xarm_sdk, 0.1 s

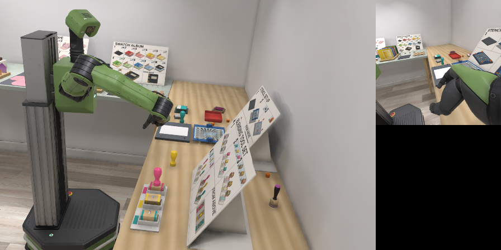R 402 -305 141, -47 41 -78, 61 79 5, 27, tips 15 18 124, 15 76 125, 7 44 74, -10 40 66. Base. Camera 390 -1554 675, 13 91 -39, 99 -10 10
arm.set_servo_cartesian([402.5, -305.0, 141.5, 176.4, -38.9, 144.7])
arm.set_gripper_position(237)
arm.move_thumb(15.5, 17.9, 123.9)
arm.move_index(15.4, 75.5, 125.2)
arm.move_middle(6.5, 43.7, 74.0)
arm.move_ring(-9.9, 40.3, 65.8)
base.move(0.0, 0.0, 0.0)

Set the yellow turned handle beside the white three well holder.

arm.set_servo_cartesian([426.9, -322.5, 129.0, 175.4, -30.4, 146.2])
arm.set_gripper_position(236)
arm.move_thumb(15.6, 17.6, 123.9)
arm.move_index(15.4, 75.0, 125.2)
arm.move_middle(5.7, 43.1, 73.5)
arm.move_ring(-9.9, 40.2, 65.9)
